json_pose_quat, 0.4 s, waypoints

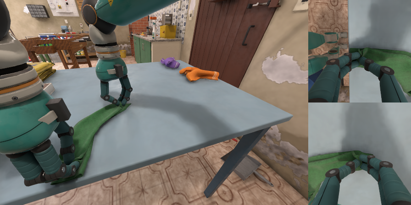R 532 -5 20, 0 0 -100, 50 -87 0, 0, tips 0 -7 143, 12 7 145, -12 7 145. L 346 99 20, -2 0 -100, 100 0 -2, 0, tips 0 7 143, 12 -7 145, -12 -8 145. Base. Head -17 34. Camera 193 -26 234, 79 -24 -57, -30 -95 0
{"right": {"position": [0.532, -0.005, 0.020], "rotation": [0.001, 0.966, 0.257, 0.000], "gripper": 0.000, "thumb": [0.000, -0.007, 0.143], "index": [0.012, 0.007, 0.145], "middle": [-0.012, 0.007, 0.145]}, "left": {"position": [0.346, 0.099, 0.020], "rotation": [0.008, -0.705, -0.709, 0.010], "gripper": 0.000, "thumb": [0.000, 0.007, 0.143], "index": [0.012, -0.007, 0.145], "middle": [-0.012, -0.008, 0.145]}, "base": [0.000, 0.000, 0.000], "head": [-0.301, 0.601]}

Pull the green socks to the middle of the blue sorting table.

{"right": {"position": [0.531, -0.006, 0.018], "gripper": 0.005, "thumb": [0.000, -0.012, 0.145], "index": [0.012, 0.010, 0.146], "middle": [-0.012, 0.010, 0.147]}, "left": {"position": [0.345, 0.099, 0.018], "gripper": 0.006, "thumb": [0.000, 0.012, 0.145], "index": [0.012, -0.012, 0.146], "middle": [-0.012, -0.012, 0.147]}, "head": [-0.300, 0.599]}
